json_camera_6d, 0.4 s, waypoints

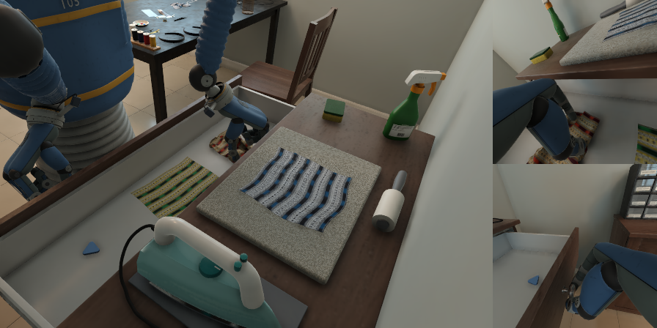R -509 108 870, 35 87 34, -59 49 -65, 10, tips 26 42 198, 32 85 199, 11 72 101, -19 69 90. L 7 -34 1119, -4 79 61, -97 11 -21, 33, tips 26 -31 198, 27 -110 200, 11 -70 120, -18 -65 106. Camera 730, 8 -75 -65
{"right": {"position": [-0.509, 0.108, 0.870], "rotation": [0.729, -0.032, -0.684, -0.586, 0.487, -0.647], "gripper": 0.010, "thumb": [0.026, 0.042, 0.198], "index": [0.032, 0.085, 0.199], "middle": [0.011, 0.072, 0.101], "ring": [-0.019, 0.069, 0.090]}, "left": {"position": [0.007, -0.034, 1.119], "rotation": [0.234, 0.597, -0.767, -0.972, 0.114, -0.208], "gripper": 0.033, "thumb": [0.026, -0.031, 0.198], "index": [0.027, -0.110, 0.200], "middle": [0.011, -0.070, 0.120], "ring": [-0.018, -0.065, 0.106]}}

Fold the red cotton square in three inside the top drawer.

{"right": {"position": [-0.509, 0.107, 0.868], "rotation": [0.730, -0.035, -0.683, -0.584, 0.487, -0.649], "gripper": 0.000, "thumb": [0.031, 0.073, 0.190], "index": [0.036, 0.053, 0.184], "middle": [0.011, 0.072, 0.101], "ring": [-0.019, 0.069, 0.089]}, "left": {"position": [0.012, -0.035, 1.125], "rotation": [0.309, 0.588, -0.747, -0.950, 0.160, -0.267], "gripper": 0.045, "thumb": [0.027, -0.023, 0.198], "index": [0.026, -0.117, 0.200], "middle": [0.011, -0.070, 0.120], "ring": [-0.018, -0.065, 0.107]}}
